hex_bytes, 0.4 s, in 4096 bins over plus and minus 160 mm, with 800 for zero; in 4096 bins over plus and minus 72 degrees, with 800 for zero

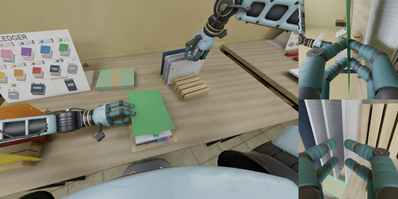R 212 274 460, -11 95 30, 32 32 -89, 12, tips 18 -27 131, 19 1 127, -19 2 127, -19 -27 131. L -69 343 196, 97 6 23, -5 100 -6, 0, tips 18 5 130, 19 -6 131, -19 -5 130, -19 6 130. Base. Camera 445, 0 80 59, 100 0 0

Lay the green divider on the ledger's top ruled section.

800800800800800800E478008008008008008008008008008008008007FD807802800800800FFF800800800800800800800800800800800800800800800
